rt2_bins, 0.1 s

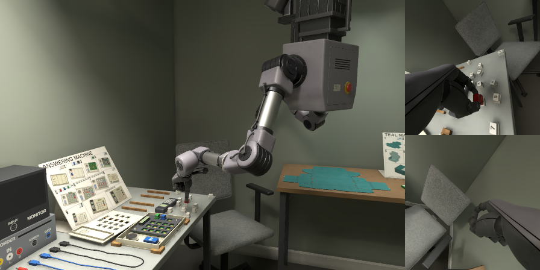R 592 -425 369, 0 0 -100, 100 0 0, 0, tips 33 78 94, 26 110 121, 5 40 64, -11 37 59, -27 36 54. L 408 373 77, 6 -5 -100, -89 45 -7, 6, tips 14 -31 124, 22 -60 126, 5 -44 66, -12 -42 60, -27 -39 54. Base. Camera -631 1177 543, 75 -65 -14, -66 -75 -1

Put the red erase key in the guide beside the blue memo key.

0 128 128 128 128 128 128 255 128 128 128 128 128 128 128 128 128 128 128 128 128 128 128 122 146 128 126 126 117 255 128 128 128 128 128 128 128 128 128 128 128 128 128 128 128 128 128 128
